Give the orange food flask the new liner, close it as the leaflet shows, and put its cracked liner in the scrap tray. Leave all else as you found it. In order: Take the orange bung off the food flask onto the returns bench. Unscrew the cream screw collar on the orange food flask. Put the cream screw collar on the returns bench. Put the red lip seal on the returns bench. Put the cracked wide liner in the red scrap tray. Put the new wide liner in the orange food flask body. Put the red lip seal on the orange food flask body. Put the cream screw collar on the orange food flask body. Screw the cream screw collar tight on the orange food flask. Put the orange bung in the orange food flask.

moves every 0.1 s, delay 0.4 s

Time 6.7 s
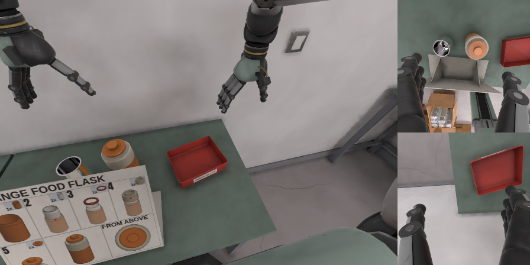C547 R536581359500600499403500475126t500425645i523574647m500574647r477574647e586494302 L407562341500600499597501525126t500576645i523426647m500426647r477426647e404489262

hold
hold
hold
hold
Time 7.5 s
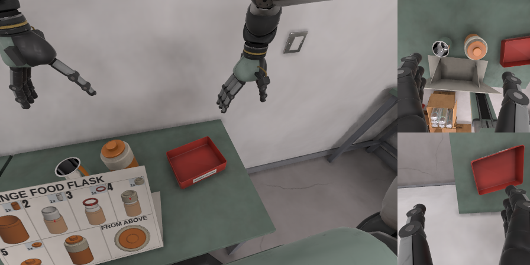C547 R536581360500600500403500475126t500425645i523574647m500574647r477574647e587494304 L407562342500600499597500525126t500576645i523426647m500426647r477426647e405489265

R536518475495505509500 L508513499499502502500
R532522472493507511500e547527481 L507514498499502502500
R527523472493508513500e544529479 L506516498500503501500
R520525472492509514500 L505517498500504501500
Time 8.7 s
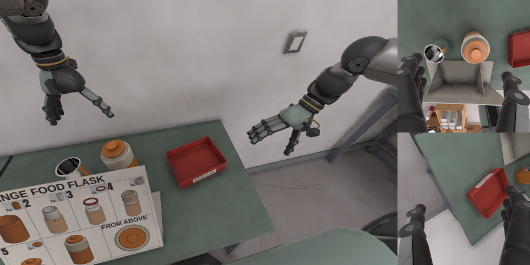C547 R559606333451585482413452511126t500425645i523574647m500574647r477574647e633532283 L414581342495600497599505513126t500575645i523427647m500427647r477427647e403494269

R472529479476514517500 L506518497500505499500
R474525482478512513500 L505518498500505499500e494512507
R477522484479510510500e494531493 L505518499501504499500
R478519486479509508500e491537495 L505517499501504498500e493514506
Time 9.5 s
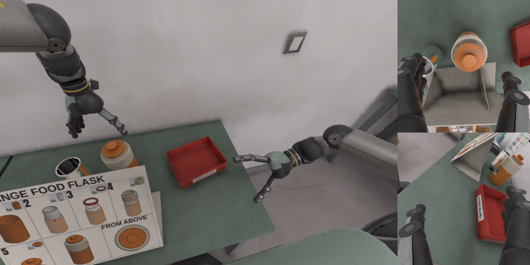C547 R541631316411536474457449574126t500425645i523574647m500574647r477574647e638575269 L420597342497600498600503500126t500575645i523427647m500427647r477427647e398502274

R470523483472503502500 L505512499501503498500
R482514489483501500500
R494504496 L500501499
hold
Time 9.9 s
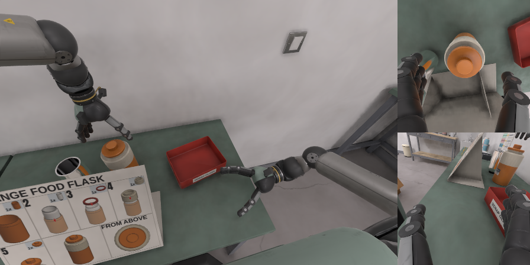C547 R528640310405516471469480593126t500425645i523574647m500574647r477574647e630594267 L422604342499600499600501494126t500575645i523427647m500427647r477427647e395507276

hold
hold
hold
R500498498 L499499498
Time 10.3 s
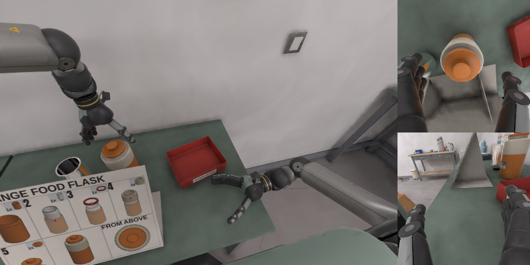C547 R522645306405509470470500595126t500425645i523574647m500574647r477574647e624604266 L424607342500600500600500492126t500575645i523427647m500427647r477427647e394509276

hold
L499499498
hold
hold
L496507496
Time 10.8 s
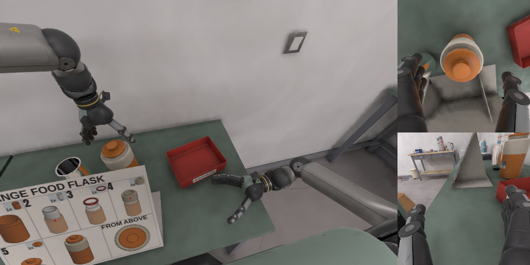C547 R522645306405509470470500595126t500425645i523574647m500574647r477574647e624604266 L424607342500600500600500492126t500575645i523427647m500427647r477427647e394509276

L493515494e492513502
R499499499 L494521495e490520505
L498524497t500498500i500502500m500502500r500502500e494520507
L499526498t500495500i500505500m500505500r500505500e497517508
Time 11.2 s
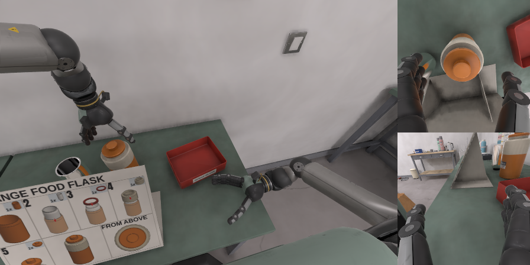C547 R522645306405509470470500595126t500425645i523574647m500574647r477574647e624604266 L423607342500600500600500492126t500575645i523427647m500427647r477427647e394509276

L500524498t500492500i500508500m500508500r500508500
L500521499t500490500i500510500m500510500r500510500
L499518498t500490500i500511500m500511500r500511500
L499510498t500491500i500511500m500511500r500511500
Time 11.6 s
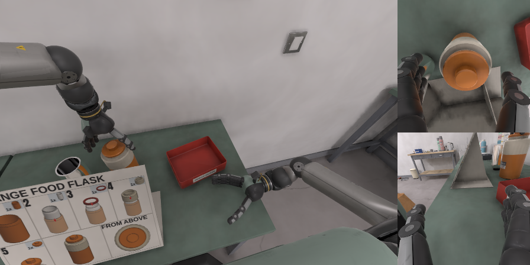C547 R522645306405509470470500595126t500425645i523574647m500574647r477574647e624604266 L422617341500600500600500492126t500574645i523428647m500428647r477428647e391515277

Lt500495500i500510500m500510500r500510500
L499500499t500498502i500500501m500500501r500500501
Lt500486503i500504501m500505501r500504501
Lt500472503i500509502m500511502r500509502
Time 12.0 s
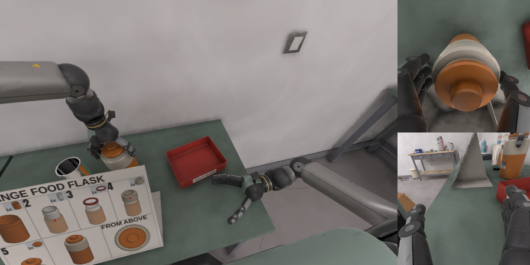C547 R522645306405509470470500595126t500425645i523574647m500574647r477574647e624604266 L422626340500600500600500492106t500564645i523440647m500440647r477440647e390521280

Lt500469502i500513501m500514501r500513501
L499499499t500469499i500517499m500523500r500518499
L499494499t500469497m500525499r500519499
L499488498
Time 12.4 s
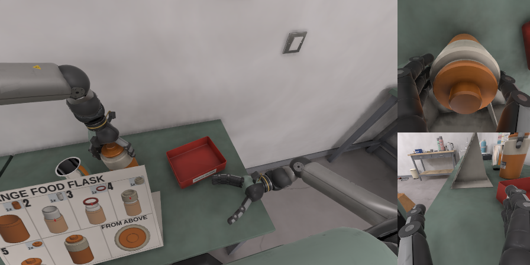C547 R522645306405509470470500595126t500425645i523574647m500574647r477574647e624604266 L422626341500600500600500492100t500561646i523445648m500443647r477445648e389522280

L500480498t500469498m500524500
L501478498i500515500m500523500r500517500
L501483498
hold
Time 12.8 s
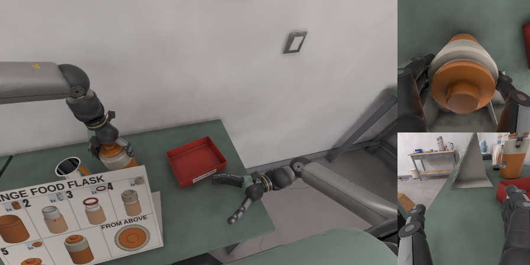C547 R522645306405509470470500595126t500425645i523574647m500574647r477574647e624604266 L422625340500600500600500492098t500558646i523448647m500443647r477447647e390521280

hold
hold
hold
Lt500470499i500514500m500522500r500516500
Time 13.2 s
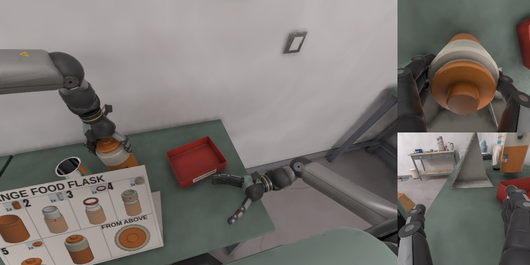C547 R522645306405509470470500595126t500425645i523574647m500574647r477574647e624604266 L422618340500600500600500492098t500558646i523448647m500443647r477447647e390518278

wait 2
L512489500
L524480501
L534474501
L539473499
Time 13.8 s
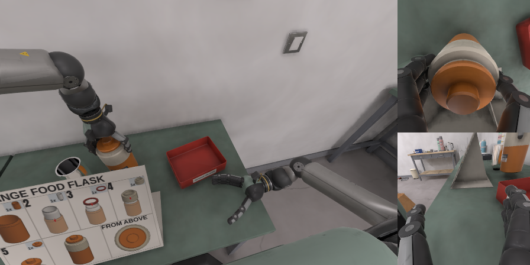C547 R522645306405509470470500595126t500425645i523574647m500574647r477574647e624604266 L422618340500600500600500492098t500558645i523448647m500443647r477447647e390517278

L541474496
L540477494
L540479492
L541481490
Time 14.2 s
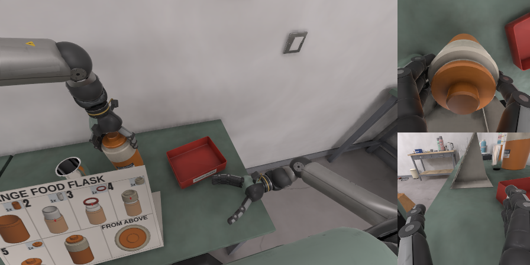C547 R522645306405509470470500595126t500425645i523574647m500574647r477574647e624604266 L431612341500600500600500492098t500558645i523448647m500443647r477447647e394514280

L542484487
L543487484e524491506
L541492480
L540496476t500471500r500515500
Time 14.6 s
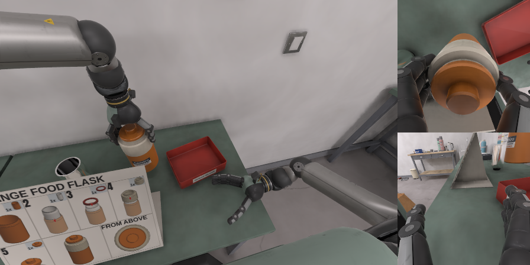C547 R522645306405509470470500595126t500425645i523574647m500574647r477574647e624604266 L449602339500600500600500492098t500558645i523448647m500443647r477447647e403509283

L537501473
L536504472
L533509471
L531514469
